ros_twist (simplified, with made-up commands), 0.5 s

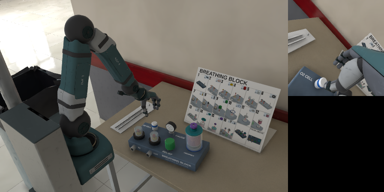R 466 1 161, 2 -5 -100, 100 3 2, 52, tips 15 13 125, 21 80 126, 4 80 126. Base. Camera -354 -816 996, 58 61 -54, 66 -74 -12

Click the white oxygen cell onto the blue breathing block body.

twist: {linear: {x: 0.030, y: 0.120, z: 0.071}, angular: {x: 0.05, y: 0.02, z: 0.21}}
gripper: {position: 0.088}
thumb: {thumb_x: 0.000, thumb_y: -0.028, thumb_z: -0.001}
index: {index_x: 0.000, index_y: 0.028, index_z: -0.001}
middle: {middle_x: 0.000, middle_y: 0.028, middle_z: -0.001}
cmd_vel: {linear: {x: 0.000, y: 0.000}, angular: {z: 0.000}}
